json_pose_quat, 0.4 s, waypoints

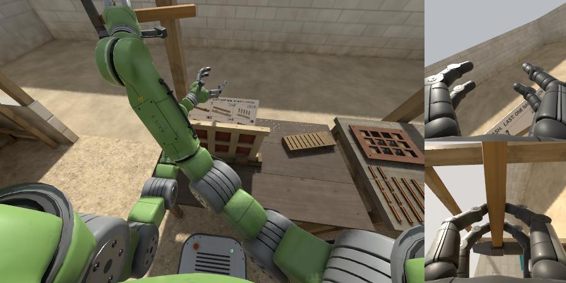R 595 296 1429, 90 42 5, 5 2 -100, 19, tips 18 -15 146, 18 20 146, -18 19 146, -18 -13 145. L 762 64 1169, 84 -52 15, -41 -80 -44, 78, tips 18 51 147, 18 -43 145, -18 -42 144, -18 40 142. Base. Head 6 53. Camera 109 10 1549, 60 6 -80, 10 -99 0
{"right": {"position": [0.595, 0.296, 1.429], "rotation": [0.613, -0.580, 0.370, -0.389], "gripper": 0.019, "thumb": [0.018, -0.015, 0.146], "index": [0.018, 0.020, 0.146], "middle": [-0.018, 0.019, 0.146], "ring": [-0.018, -0.013, 0.145]}, "left": {"position": [0.762, 0.064, 1.169], "rotation": [0.035, 0.571, -0.313, 0.758], "gripper": 0.078, "thumb": [0.018, 0.051, 0.147], "index": [0.018, -0.043, 0.145], "middle": [-0.018, -0.042, 0.144], "ring": [-0.018, 0.040, 0.142]}, "base": [0.000, 0.000, 0.000], "head": [0.101, 0.920]}

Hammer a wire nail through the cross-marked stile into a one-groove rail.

{"right": {"position": [0.595, 0.296, 1.431], "rotation": [0.614, -0.579, 0.371, -0.388], "gripper": 0.004, "thumb": [0.018, 0.016, 0.128], "index": [0.018, -0.025, 0.118], "middle": [-0.018, -0.026, 0.117], "ring": [-0.018, 0.027, 0.117]}, "left": {"position": [0.750, -0.047, 1.143], "rotation": [0.172, 0.638, -0.301, 0.687], "gripper": 0.046, "thumb": [0.018, 0.036, 0.137], "index": [0.018, -0.023, 0.131], "middle": [-0.018, -0.024, 0.131], "ring": [-0.018, 0.022, 0.131]}}
